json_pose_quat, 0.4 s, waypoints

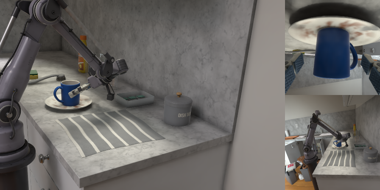R 334 255 68, -46 68 -56, -82 -58 -3, 104. Camera -125 -877 452, 55 78 -30, 83 -56 6
{"arm": {"position": [0.334, 0.255, 0.068], "rotation": [0.226, -0.788, 0.401, 0.408], "gripper": 0.104}}

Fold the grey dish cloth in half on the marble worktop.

{"arm": {"position": [0.370, 0.216, 0.083], "rotation": [0.186, -0.857, 0.341, 0.339], "gripper": 0.086}}
